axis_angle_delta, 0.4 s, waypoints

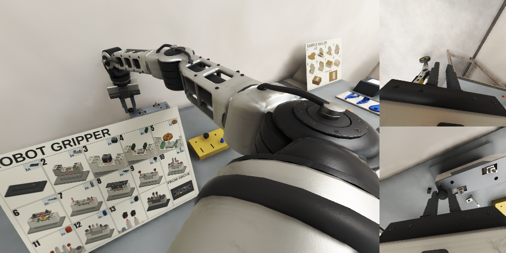R 605 -362 132, 0 0 -100, -58 -81 0, 23. L 379 500 233, -1 0 -100, 92 -40 -1, 18. Base. Head -55 41. Camera 88 -69 505, 43 -61 -66, -82 -57 0

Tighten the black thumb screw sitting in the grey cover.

right position: 0.0 0.0 0.0; rotation: 0.00 0.00 -1.00 45.4; gripper: 0.0
left position: 0.0 0.0 0.0
base: 0.0 0.0 0.0
